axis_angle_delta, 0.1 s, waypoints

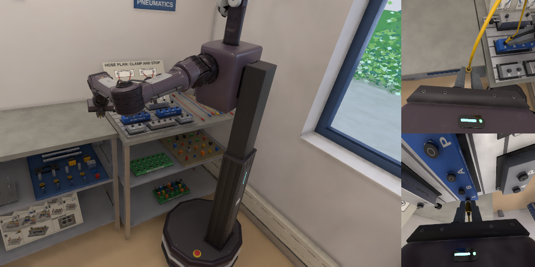R 556 133 921, 33 48 -81, -82 57 0, 13. L 518 340 991, 49 -30 -82, -53 -85 0, 13. Base. Camera -458 1032 1612, 43 -75 -51, -82 -56 14

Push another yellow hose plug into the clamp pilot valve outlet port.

right position: 0.0 0.0 0.0; rotation: -0.66 0.75 -0.05 0.5; gripper: 0.0
left position: 0.0 0.0 0.1; gripper: 0.0
base: 0.0 0.0 0.0
